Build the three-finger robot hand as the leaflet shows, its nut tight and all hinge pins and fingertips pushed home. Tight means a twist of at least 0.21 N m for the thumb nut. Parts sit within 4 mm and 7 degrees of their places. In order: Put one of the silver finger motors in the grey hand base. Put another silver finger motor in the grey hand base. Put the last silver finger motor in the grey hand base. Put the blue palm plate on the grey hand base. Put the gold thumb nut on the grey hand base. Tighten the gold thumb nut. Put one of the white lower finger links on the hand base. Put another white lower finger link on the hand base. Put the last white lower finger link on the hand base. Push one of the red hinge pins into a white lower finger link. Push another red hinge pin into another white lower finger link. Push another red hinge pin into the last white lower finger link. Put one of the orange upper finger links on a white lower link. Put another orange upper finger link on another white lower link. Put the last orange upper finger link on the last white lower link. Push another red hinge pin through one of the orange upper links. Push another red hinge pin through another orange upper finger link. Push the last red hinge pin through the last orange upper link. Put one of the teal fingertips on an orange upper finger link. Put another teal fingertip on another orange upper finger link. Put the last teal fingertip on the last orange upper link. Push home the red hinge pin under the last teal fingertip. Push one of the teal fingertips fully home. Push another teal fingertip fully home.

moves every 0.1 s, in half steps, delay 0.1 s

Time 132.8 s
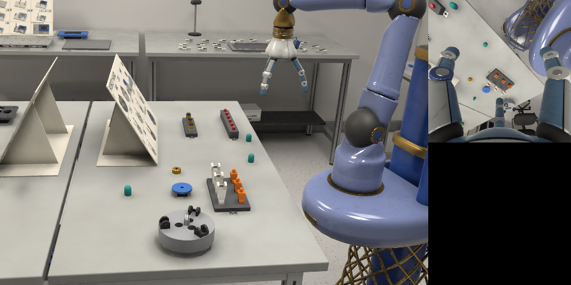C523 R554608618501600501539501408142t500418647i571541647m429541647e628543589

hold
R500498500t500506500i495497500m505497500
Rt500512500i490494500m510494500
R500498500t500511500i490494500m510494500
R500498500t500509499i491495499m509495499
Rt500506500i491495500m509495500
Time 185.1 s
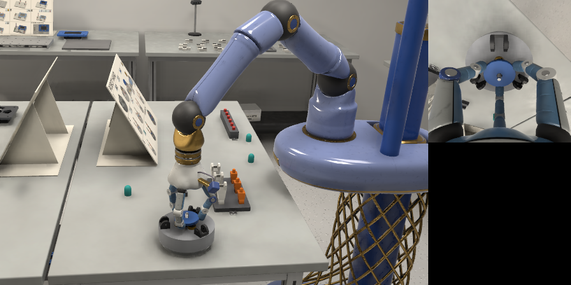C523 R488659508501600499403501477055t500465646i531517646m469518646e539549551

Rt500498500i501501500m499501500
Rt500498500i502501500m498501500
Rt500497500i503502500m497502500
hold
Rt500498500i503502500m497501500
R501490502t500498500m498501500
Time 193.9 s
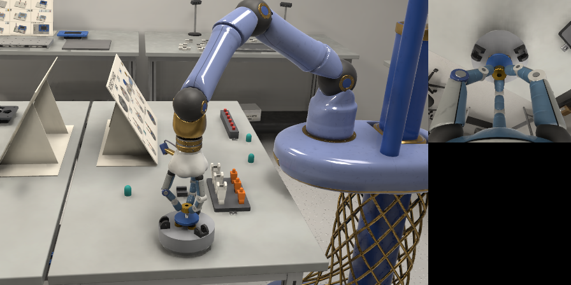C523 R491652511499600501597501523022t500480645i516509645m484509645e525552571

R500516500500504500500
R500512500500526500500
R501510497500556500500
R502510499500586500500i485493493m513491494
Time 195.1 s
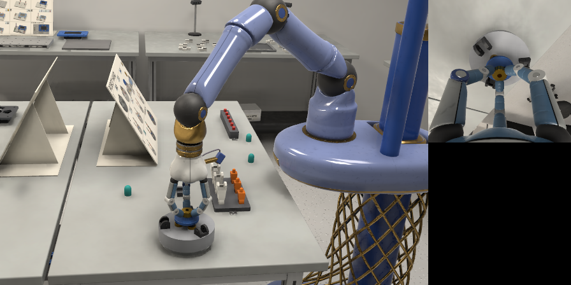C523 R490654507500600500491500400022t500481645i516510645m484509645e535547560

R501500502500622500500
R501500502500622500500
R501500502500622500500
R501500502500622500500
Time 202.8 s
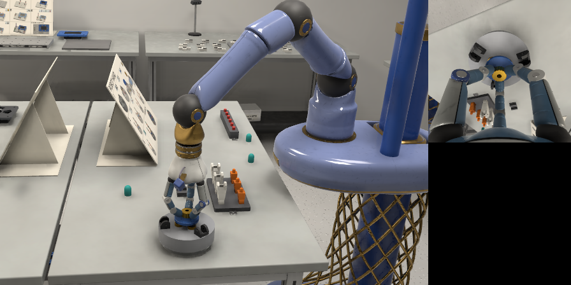C523 R488655510500600499437501578022t500481646i516509645m483510645e548549544

R502496499501590502500
R500496500498564501500
R500498500498536501500
hold
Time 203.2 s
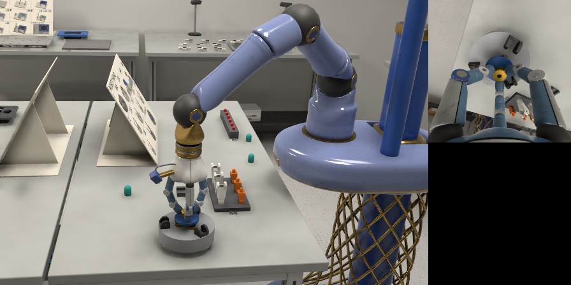C523 R488655511499600499490501600022t500481645i516510645m483510646e550550542

hold
hold
R500496500500494500500t500505498i493497497m506495497
R500496500500486500500t500501500i500499500m501500500
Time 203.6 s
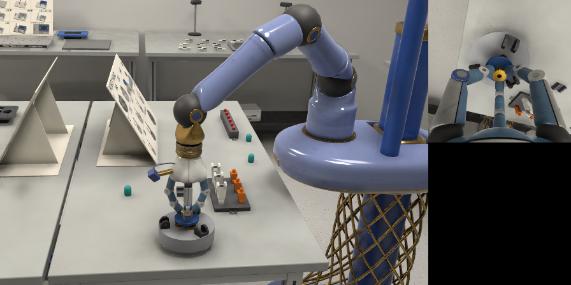C523 R488655511499600499492501600022t500481645i516510645m483510646e550550542

R500498500500466500500t500499500i501500500m499500500
R500498500500442500500t500498500i502500500m499501500
R500498500502414499500t500498499i502500499m499501499
R500500500502392499500t500497499i502501499m499502499
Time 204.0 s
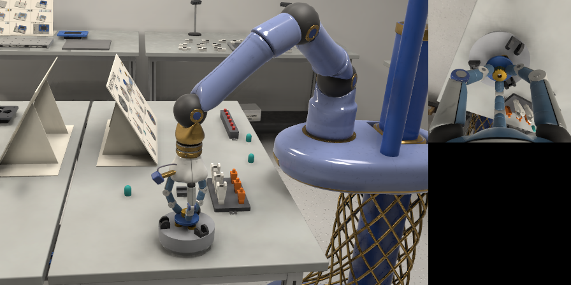C523 R488655510499600499462500593027t500479646i518511645m481511646e548549544

R500500500500380500500t500494500i505503500m496503500
R501500502500380500500i505503501m495503501
R501500502500380500500t500496501i505502502m496502501
R499500503502380499500t500498501
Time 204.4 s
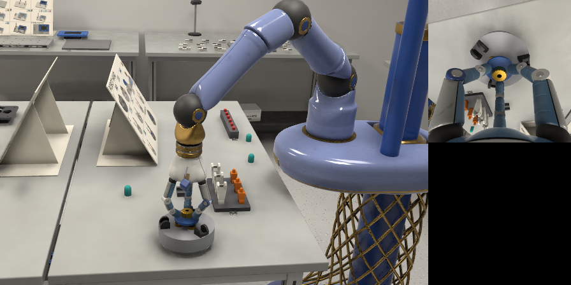C523 R488655509499600499405500532037t500473646i522513645m477514646e544547549

R499498503502378499500
R500498500499376498500m499500500
R500500500499378498500
R500500500502380499500
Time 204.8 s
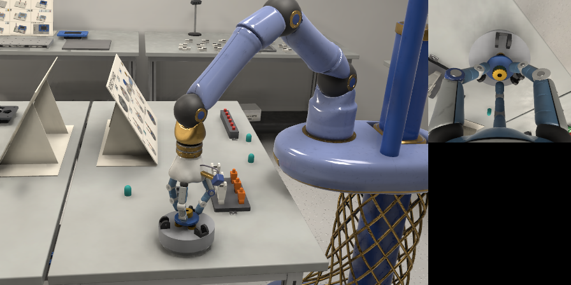C523 R489655507500600499415500447040t500472646i524514647m476514646e538547555

R500500500502378499500
R500498500500380500500
R500498500500380500500
R500500500500378500500
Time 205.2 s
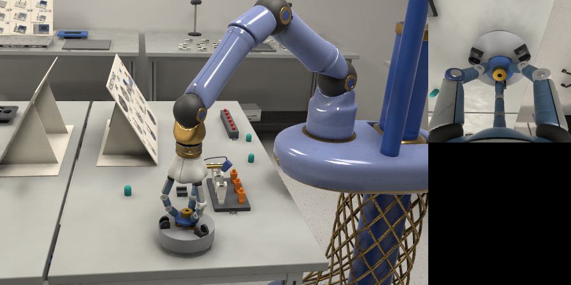C523 R490655507500600501486501401040t500472647i524514647m475514646e534548560

R500500500502378499500
R500500500502378499500e481508519
R502498499500380500500
R502500499500378500500
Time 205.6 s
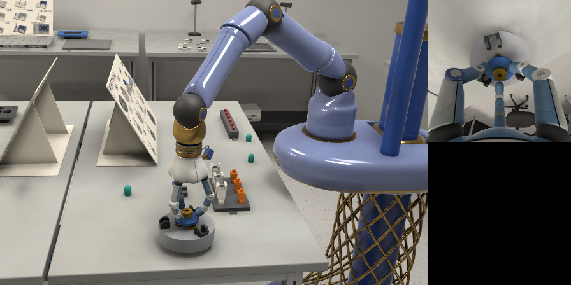C523 R491655508500600502568501427040t500472647i524514647m475514646e529550565

R501500502500380500500
R500500500500382500500
R500498500500404500500
R501500502502428499500
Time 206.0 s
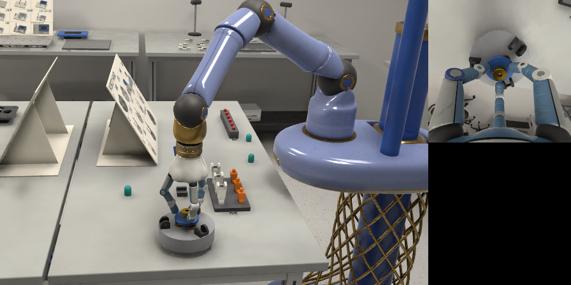C523 R491655510499600501600501503040t500472647i524514647m475514646e525552570

R500500500500456500500
R500500500500478500500
R500500500500492500500
hold
